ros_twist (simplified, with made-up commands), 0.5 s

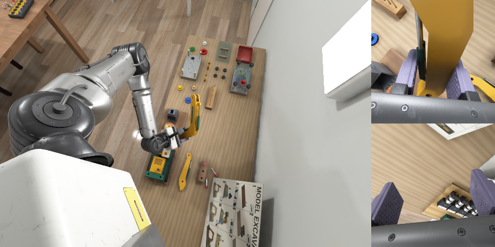R 60 -239 210, -2 -1 -100, 2 -100 1, 94. L 294 263 170, 82 1 -57, -19 -93 -30, 39. Base. Head 61 69. Camera 187 49 937, 18 31 -93, 87 -49 0

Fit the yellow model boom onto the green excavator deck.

right_twist: {linear: {x: 0.000, y: 0.000, z: 0.000}, angular: {x: 0.00, y: 0.00, z: 0.00}}
right_gripper: {position: 0.094}
left_twist: {linear: {x: -0.229, y: 0.022, z: 0.070}, angular: {x: -1.08, y: -0.50, z: -0.73}}
left_gripper: {position: 0.029}
cmd_vel: {linear: {x: 0.000, y: 0.000}, angular: {z: 0.000}}
head: {pan: 0.00, tilt: 0.00}
